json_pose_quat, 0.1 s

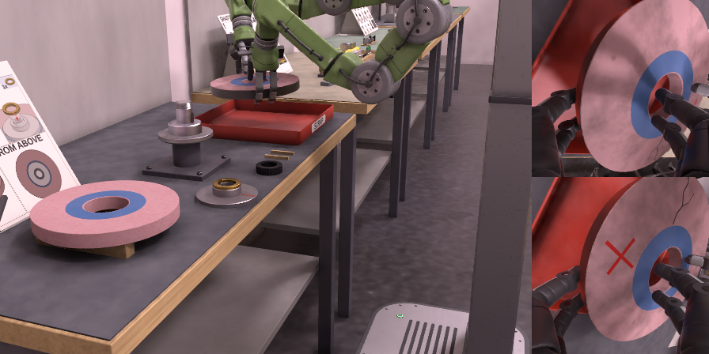R 612 -87 132, -30 44 -85, -48 70 53, 80, tips 18 -48 146, 18 48 147, -18 48 147, -18 -48 147. L 522 50 127, 30 -44 -85, 48 -70 53, 80, tips 18 48 147, 18 -48 146, -18 -48 146, -18 48 147. Base. Camera -101 1569 439, 35 -88 -33, -93 -37 -2
{"right": {"position": [0.612, -0.087, 0.132], "rotation": [0.082, 0.283, -0.919, -0.263], "gripper": 0.080, "thumb": [0.018, -0.048, 0.146], "index": [0.018, 0.048, 0.147], "middle": [-0.018, 0.048, 0.147], "ring": [-0.018, -0.048, 0.147]}, "left": {"position": [0.522, 0.050, 0.127], "rotation": [0.263, 0.918, 0.287, 0.079], "gripper": 0.080, "thumb": [0.018, 0.048, 0.147], "index": [0.018, -0.048, 0.146], "middle": [-0.018, -0.048, 0.146], "ring": [-0.018, 0.048, 0.147]}, "base": [0.000, 0.000, 0.000]}

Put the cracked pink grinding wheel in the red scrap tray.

{"right": {"position": [0.609, -0.080, 0.128], "rotation": [0.091, 0.311, -0.909, -0.261], "gripper": 0.065, "thumb": [0.018, -0.029, 0.146], "ring": [-0.018, -0.039, 0.147]}, "left": {"position": [0.515, 0.042, 0.124], "rotation": [0.263, 0.909, 0.309, 0.091], "gripper": 0.065, "index": [0.018, -0.023, 0.144], "middle": [-0.018, -0.036, 0.147], "ring": [-0.018, 0.047, 0.147]}}
